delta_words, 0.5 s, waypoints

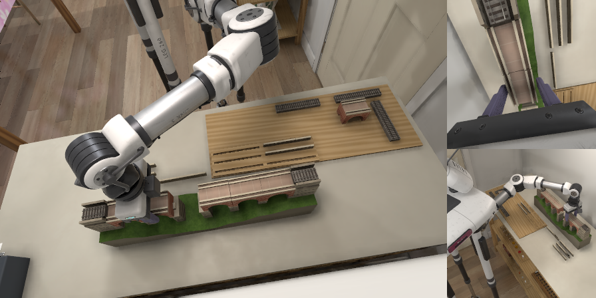R -221 527 158, 1 100 0, -13 0 99, 60. Base. Camera 670, -10 87 48, 99 12 0

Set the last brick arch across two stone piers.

R right 43 up 58 away 24 B500500500
